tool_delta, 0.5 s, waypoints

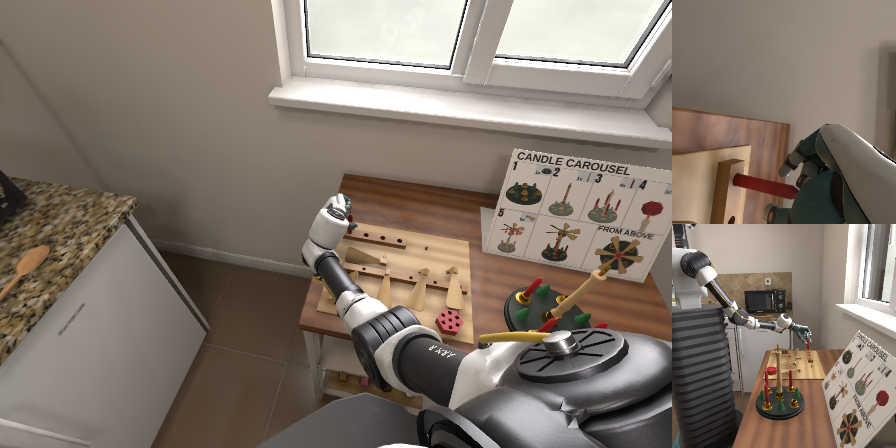R 38 696 625, 60 70 38, -53 0 85, 17, tips 15 24 124, 16 70 126, 6 44 74, -10 40 66, -21 39 60. Base. Head -28 49. Camera 1560, 0 75 66, 100 0 0

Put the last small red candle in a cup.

R500500500499500499485t500509500i500487500m500500500r500500500l500500500 B500500500
